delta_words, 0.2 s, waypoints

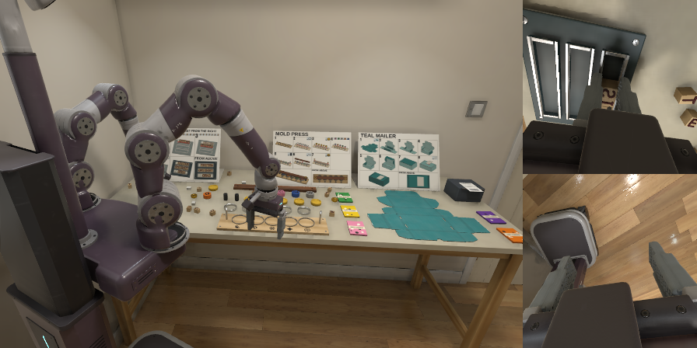R 17 528 740, -1 100 0, 89 1 -45, 94. L -485 637 1074, 0 100 0, 7 0 100, 21. Base. Camera 674, 0 41 91, 100 -1 0

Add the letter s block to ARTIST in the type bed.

R right 0 L right 0 tipaway 0 open 15
